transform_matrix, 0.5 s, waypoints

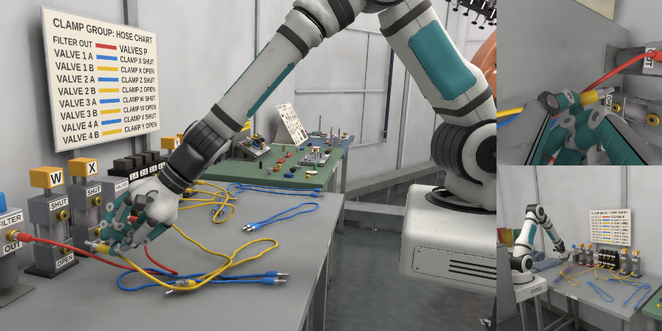R 645 322 100, 55 38 -74, 73 -65 21, 13, tips 0 -12 148, -20 7 93, 16 21 146, -5 2 149, 12 4 124. Base. Camera 159 806 393, 40 -89 -22, -91 -41 1
matrix: 0.403 0.729 0.553 0.645 0.654 -0.652 0.382 0.322 0.640 0.208 -0.740 0.100; gripper: 0.013; thumb: 0.000 -0.012 0.148; index: -0.020 0.007 0.093; middle: 0.016 0.021 0.146; ring: -0.005 0.002 0.149; little: 0.012 0.004 0.124
base: 0.000 0.000 0.000

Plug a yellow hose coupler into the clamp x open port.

matrix: 0.472 0.643 0.603 0.665 0.597 -0.736 0.318 0.294 0.649 0.210 -0.731 0.102; gripper: 0.010; thumb: 0.000 -0.007 0.146; index: -0.020 0.007 0.094; ring: -0.001 -0.005 0.145; little: 0.013 0.004 0.124
